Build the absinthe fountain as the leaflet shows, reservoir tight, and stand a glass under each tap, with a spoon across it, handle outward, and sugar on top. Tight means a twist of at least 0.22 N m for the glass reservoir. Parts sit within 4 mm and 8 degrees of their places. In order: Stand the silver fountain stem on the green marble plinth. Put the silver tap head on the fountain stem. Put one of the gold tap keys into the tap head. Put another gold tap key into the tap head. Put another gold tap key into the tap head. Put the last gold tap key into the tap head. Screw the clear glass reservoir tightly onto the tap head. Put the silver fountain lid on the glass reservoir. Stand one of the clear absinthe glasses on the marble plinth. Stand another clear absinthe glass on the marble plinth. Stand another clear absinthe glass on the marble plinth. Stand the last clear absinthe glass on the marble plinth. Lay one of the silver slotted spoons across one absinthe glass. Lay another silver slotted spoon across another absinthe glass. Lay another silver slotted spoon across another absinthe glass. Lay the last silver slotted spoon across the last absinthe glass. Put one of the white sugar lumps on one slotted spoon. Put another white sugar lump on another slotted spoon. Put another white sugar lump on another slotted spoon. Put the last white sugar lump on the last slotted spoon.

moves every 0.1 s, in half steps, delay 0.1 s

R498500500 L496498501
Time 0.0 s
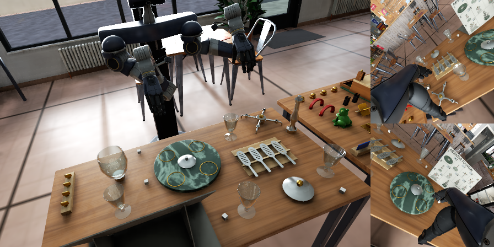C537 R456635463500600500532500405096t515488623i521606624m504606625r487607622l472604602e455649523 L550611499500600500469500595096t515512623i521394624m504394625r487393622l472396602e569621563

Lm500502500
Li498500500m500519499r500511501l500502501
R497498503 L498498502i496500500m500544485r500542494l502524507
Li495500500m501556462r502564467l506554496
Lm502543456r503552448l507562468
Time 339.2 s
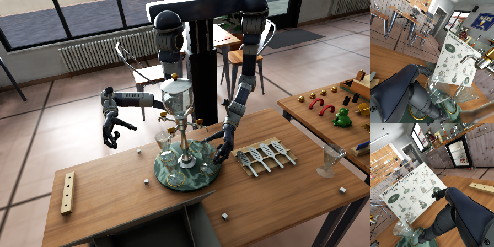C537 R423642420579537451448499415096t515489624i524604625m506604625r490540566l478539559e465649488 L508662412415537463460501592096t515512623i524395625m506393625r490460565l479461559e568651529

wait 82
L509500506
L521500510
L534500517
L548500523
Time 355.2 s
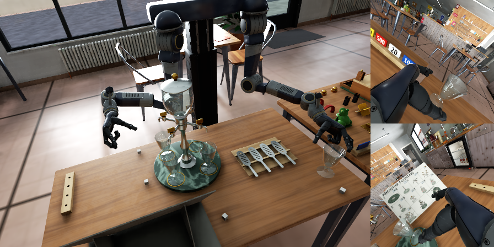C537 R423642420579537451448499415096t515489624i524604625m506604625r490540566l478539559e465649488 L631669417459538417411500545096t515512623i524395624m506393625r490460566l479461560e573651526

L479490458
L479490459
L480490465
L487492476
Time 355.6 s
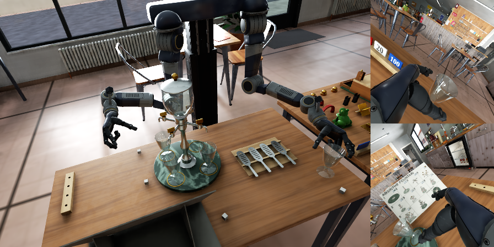C537 R423642420579537451448499415096t515489624i524604625m506604625r490540566l478539559e465649488 L626667408459538417411500545096t515512623i524395624m506393625r490460566l479461560e574650522

L491494486
hold
L500498500
hold
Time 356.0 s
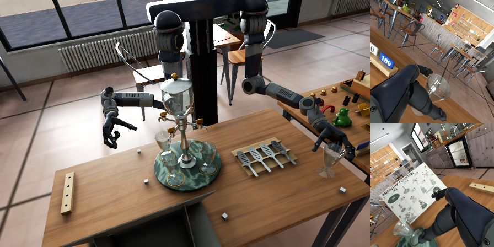C537 R423642420579537451448499415096t515489624i524604625m506604625r490540566l478539559e465649488 L624666404459538417410500545096t515512623i524395624m506393625r490460566l479461560e574649520

L500500502
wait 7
Lt500492502i500503501m500504500
Lt500489502i500505501m500505500
hold
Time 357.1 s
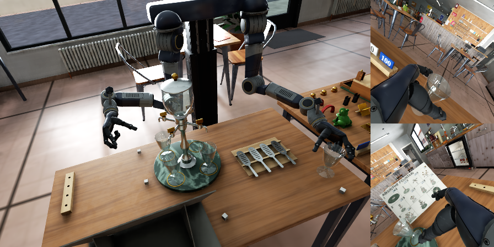C537 R423642420579537451448499415096t515489624i524604625m506604625r490540566l478539559e465649488 L624666404459538417410500545096t515511623i524395625m506394625r490460566l479461560e574649519

Lt500494500i500505500m500505500
Lt500496500i500504500m500505500
Lt500497500i500504500m500505500
Lt500495500i500504500m500505500
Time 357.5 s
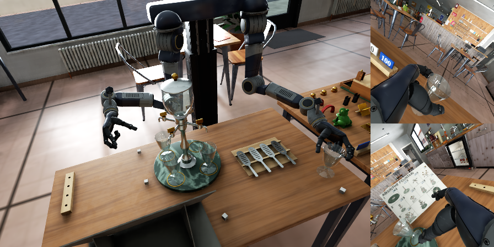C537 R423642420579537451448499415096t515489624i524604625m506604625r490540566l478539559e465649488 L624666404459538417410500545083t515500624i524403626m506402625r490460566l479461560e574649519

Li500504500m500505500
Lt500496500i500504500m500505500
Lt500496500i500504500m500505500
Lt500496500i500504500m500505500
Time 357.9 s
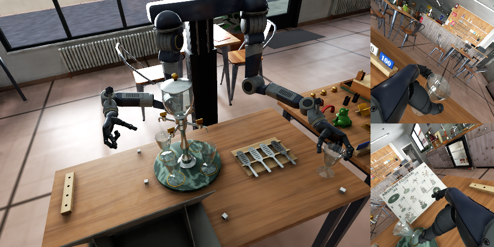C537 R423642420579537451448499415096t515489624i524604625m506604625r490540566l478539559e465649488 L624666404459538417410500545073t515495625i524408626m506407625r490460566l479461560e574649519

Lt500496500i500504500m500505500
Lt500496500i500504500m500505500
Lt500496500i500504500m500505500
Lt500496500i500504500m500505500
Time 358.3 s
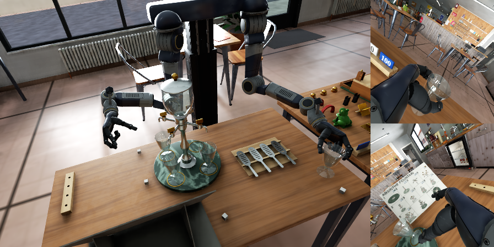C537 R423642420579537451448499415096t515489624i524604625m506604625r490540566l478539559e465649488 L624666404459538417410500545063t515491625i524413626m506414625r490460566l479461560e574649519

Lt500496500i500499500m500505500
L500498502t500501500i500499500m500505500
Lt500499500i500501500m500501500
Lt500494500i500504500m500503500r500500499l500500499
Lt501487499i500507500m500504499r500500497l500500497
Lt501486499m500506499
